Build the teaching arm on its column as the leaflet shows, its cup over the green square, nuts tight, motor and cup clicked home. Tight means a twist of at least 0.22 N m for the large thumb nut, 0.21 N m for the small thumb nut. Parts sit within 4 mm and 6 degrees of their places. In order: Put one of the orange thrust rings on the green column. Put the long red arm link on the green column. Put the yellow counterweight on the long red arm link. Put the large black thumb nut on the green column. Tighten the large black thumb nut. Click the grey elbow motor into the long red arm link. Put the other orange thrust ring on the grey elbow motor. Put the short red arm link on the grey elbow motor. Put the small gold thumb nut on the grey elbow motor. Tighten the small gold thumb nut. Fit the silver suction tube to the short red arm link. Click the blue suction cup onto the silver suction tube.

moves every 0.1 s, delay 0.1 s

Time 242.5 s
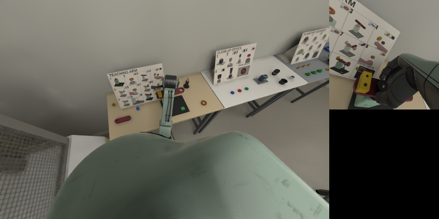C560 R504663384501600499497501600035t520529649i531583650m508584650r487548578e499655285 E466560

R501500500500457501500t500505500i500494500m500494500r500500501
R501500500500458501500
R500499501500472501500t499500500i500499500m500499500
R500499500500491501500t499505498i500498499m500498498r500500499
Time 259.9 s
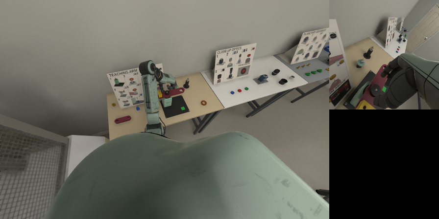C560 R505654384500600500593500538050t519514651i528600652m506566635r487548579e486647299 E466560

Rt500480496i493520496m501492469
Rm501500485
Rm500501493
Rt500498500
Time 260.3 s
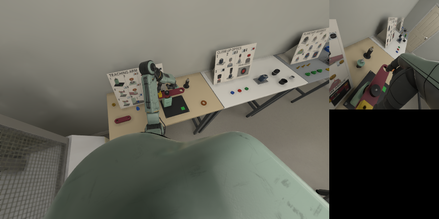C560 R505654384500600500593500538081t519488647i520625648m508552592r487548579e486647299 E466560

hold
hold
R503500504503498502500t500509501i499497501
R507501509507495504500t500512501i499494501
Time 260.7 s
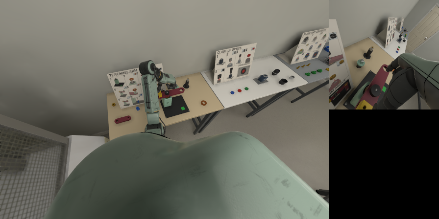C560 R505654384499600501592500538082t519487648i520625648m508552590r487548579e486647299 E466560

R511502513511494506500t500511501i500491502
R513503516513493508500t500509500i500490501
R514503517514492508500t500509500i500490500
R513504517514491508500t500510500i500489500
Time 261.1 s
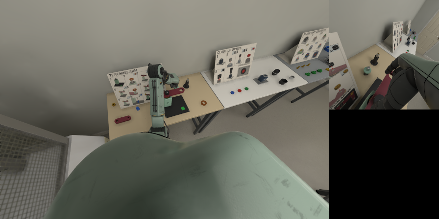C560 R509655391489598516588502548062t519501649i520614650m508552590r487548579e491650296 E466560

R513504517514491508500t500511500i500490500
R513505517514492508500t500511500i500490500
R514506518513491507500t500510500i500490500
R515508521510490506500t500509500i500490500
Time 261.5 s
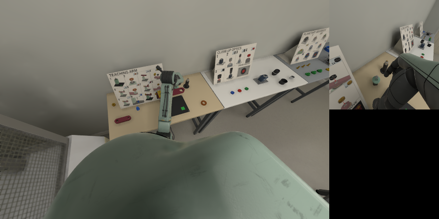C560 R514657400474591532580502560043t519515649i519600650m508552590r487548579e497653289 E466560

R517511527504488501500t500509500i500489500
R518514533498486496500t500509500i500489500
R517516533495485494500t500509500
R516517529495486493500t500502500i500494500
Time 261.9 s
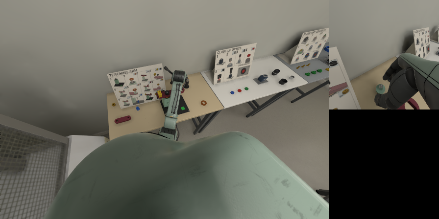C560 R521662412468591528567500575025t519525649i520588650m508552590r487548579e504650294 E466560

R511516521494489490500t500503500i500495500
R506514514493492487500t500502499i500495499
R502513511492494486500t501510498i502489498m500500497r500500498
R501514509492494485500t500502500i500499500m500501500r500500501
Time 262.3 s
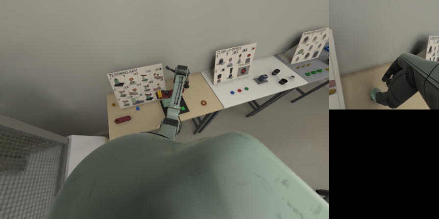C560 R526669420479597513554500584018t519530648i520582650m508552590r487548579e507643304 E466560

R500514508492494485500t500502500i500497500m500501500r500501500
R501514506493495487500t500496501i499505501m500500502r500500501
R500515504495497492500
R500516502498499496500
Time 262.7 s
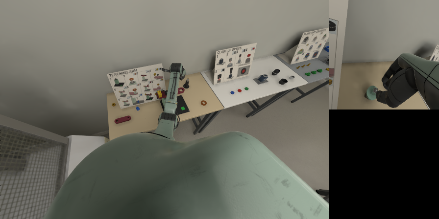C560 R527676423498600501547500588015t520532648i520580650m508553589r487549579e504639310 E466560

R500511501
hold
hold
hold
R500510499500498500500
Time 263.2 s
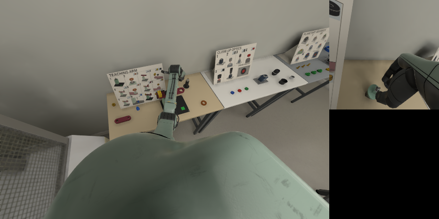C560 R527680423500600500546500589017t520530649i520582650m508552590r487548579e504638311 E466560

R501520499500497500500
R501523499500498500500
R500518500
R500510500
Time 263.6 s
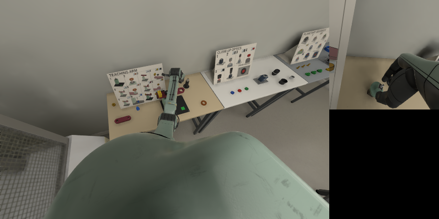C560 R528687423500600499544500590017t520530649i520582650m508552590r487548579e504639310 E466560

R500503500
hold
Rt500502500i500498500
Rt499505500i500494500
hold
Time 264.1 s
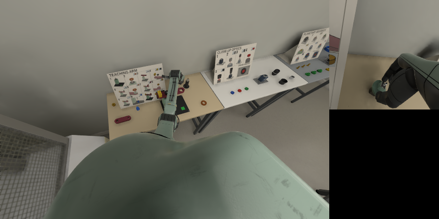C560 R528689423500600500543500590017t520531649i520581650m508552590r487548579e504640309 E466560

Rt500505500i501494500
Rt500504500i501494500
Rt500504500i500494500
Rt500504500i500494500
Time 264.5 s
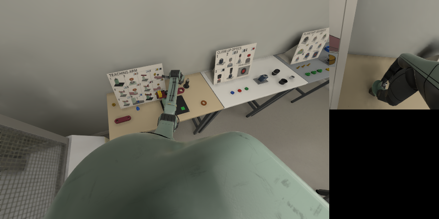C560 R528689423500600500543500590007t519537649i521574650m508552590r487548579e504640309 E466560

Rt500504500i501494500
Rt500504499i501494498
Rt502516495i503483494m500500497r500500497
Rt503527490i505474488m500499496r500500496
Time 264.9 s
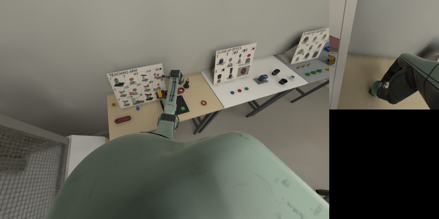C560 R528689423500600500544500590003t519539649i521570651m508552590r487548579e504640309 E466560

Rt503530488i505471487
Rt504530488i506470486m500500496r500500497
Rm500500496r500500497
Rm500500496r500500497
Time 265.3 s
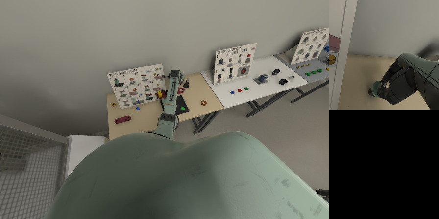C560 R528690423500600500544500590000t519541648i522569650m508552585r487548575e504640309 E466560

Rm500500496r500501497
Rm500500496r500501497
R500498500
R501489499m500500497r500501497
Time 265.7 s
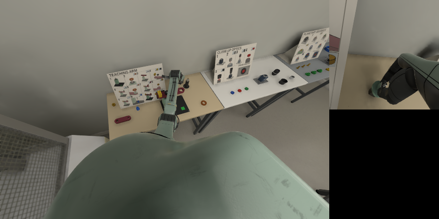C560 R528689423500600500543500590001t519541648i522569650m508552580r487549571e504640309 E466560

R504479498500499500500
R515481493500494500500m500501498
R528489488500488500500m500501498r499502499
R536494484500485500500
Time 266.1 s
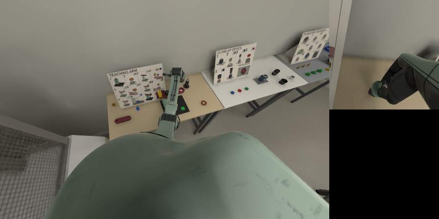C560 R531683422501600500540500592001t519541648i522569650m508552577r487550568e506640309 E466560

R540495482500484501500
R540496482500484501500
R540495483500484500500
R539496483500484500500
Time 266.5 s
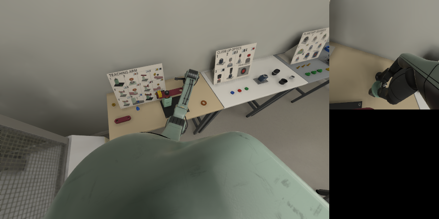C560 R547681414500600500517500599001t519541648i522569650m508553576r486552568e516641305 E466560

R536498484500486500500
R525504488500491500500
R512510494499496500500
R503508498
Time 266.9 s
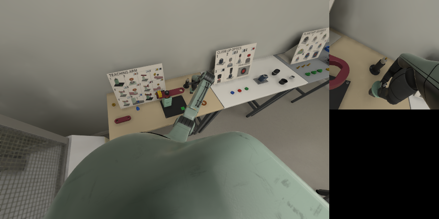C560 R562681408500600501497499600001t519541648i522569650m508553576r486552568e526638303 E466560

R500502500500500500500
hold
R500499499
Rt506529489m500501500
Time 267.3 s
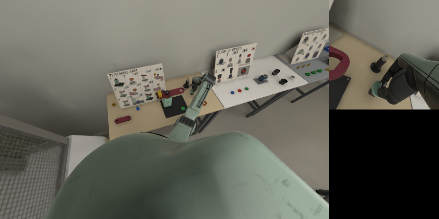C560 R563683407500600500495500600001t519541648i522569650m508553576r486552568e527638303 E466560

R499501500
R499504501500502500500
R500505501
R501504501500502500500
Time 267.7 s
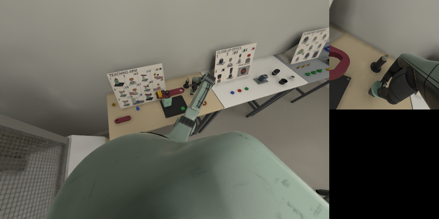C560 R563684407500600500497500600002t519541648i522569650m508554576r486552568e526638303 E466560

R501504500500503500500
R500504500
R499504500500501500500
R499504500
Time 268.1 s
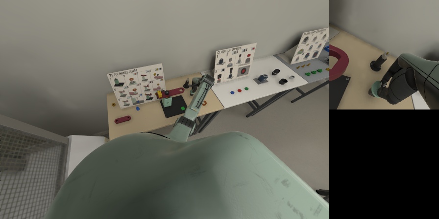C560 R563686408500600500500500600002t519540648i522569650m508554576r486552568e526638303 E466560

R499504500
R500504500
R500504500
R500504500
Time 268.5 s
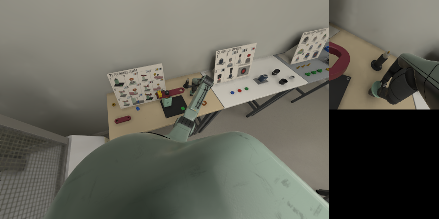C560 R563688408500600500500500600002t519540648i522569650m508554576r486552568e526638303 E466560

hold
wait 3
Rt505523492i504478491
R500501499t501508498i501492498
Rt500499500i500501500
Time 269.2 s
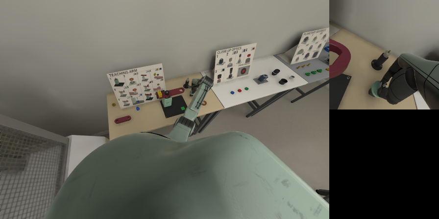C560 R563690408500600500500500600002t519540648i522569650m508554576r486552568e526638303 E466560

hold
R500501500t500499500
Rt500499500i500500499
Rt500497500i499502500
Rt501494500i499508500m500499503r500498503
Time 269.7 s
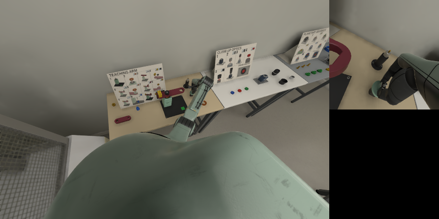C560 R563690408500600500500500600006t519538649i521571650m508554576r486552568e526639303 E466560

Rt501491500i499513500m500499504r500499506
Rt501494500i499509500m500499509r500499506
Rt500498500i499504500m500500506r501499507
Rm500500503r501499505
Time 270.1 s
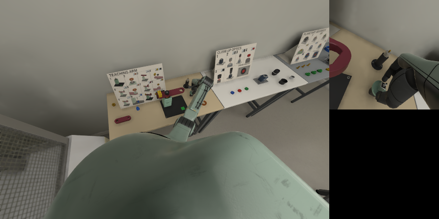C560 R563690408500600500500500600018t520530649i520583650m508553583r486551574e526639303 E466560

R500497500m500500503r501498505
R500486500r500499503
R500475500
R499472500m500500503
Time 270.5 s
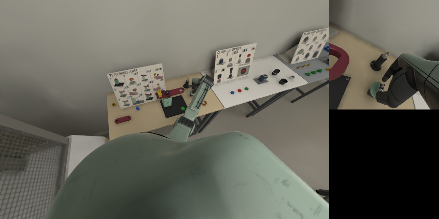C560 R563686408500600500501500600018t520531649i520583650m508552586r487548580e526638303 E466560

R499476500
R500486500
R500495500m500500501
hold
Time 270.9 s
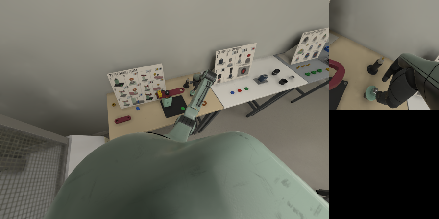C560 R563677408500600500500500600018t520531649i520582650m508552589r487549580e526637304 E466560

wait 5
R500500501
hold
R500500500
hold
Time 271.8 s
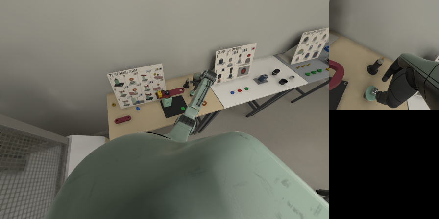C560 R563677408500600500500500600017t520531649i520582650m508552589r487549580e527637304 E466560

R500500499501502502500
R501500498501506504500
R501501497501511506500
R501501496502514508500
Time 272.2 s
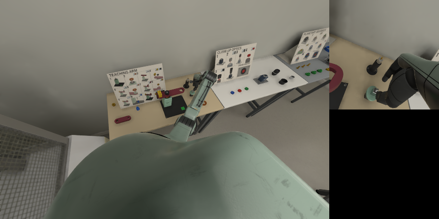C560 R563677408496600501507499600017t520531649i520582650m508552589r487549580e527638304 E466560

R502501496502515509500
R502501496502515510500
R502500495503515510500
R502501495503515509500
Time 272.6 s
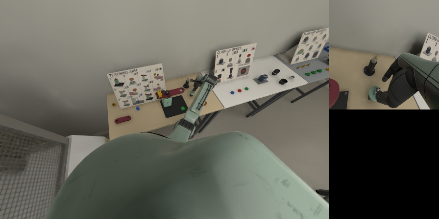C560 R563678406482598507530499595017t520531649i520582650m508552589r487549580e526640300 E466560

R501501495503515509500
R500501495504515508500
R501502495506515507500
R501502495506515507500
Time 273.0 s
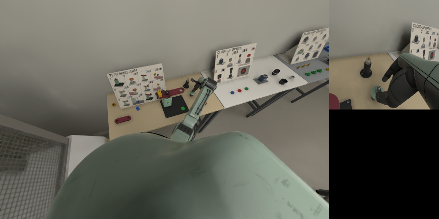C560 R563678404472594518551498586017t520531649i520582650m508552589r487549580e524644295 E466560

R500501495507515507500
R500501495507515507500
R500502494507515507500
R500502495507515507500
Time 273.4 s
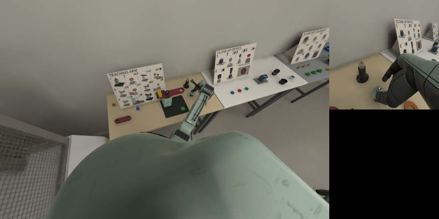C560 R564678403468588535570497571017t520531649i520582650m508552589r487549580e520650288 E466560

R500502495506515507500
R500502495506515507500
R499502495507515506500
R498502495508515505500
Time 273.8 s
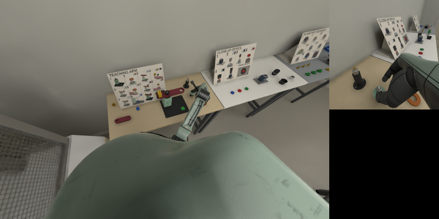C560 R564679401469580551585499553017t520531649i520582650m508552589r487549580e515654282 E466560

R498502495509515504500
R498502494509515503500
R498502495510515502500
R498503495510515502500
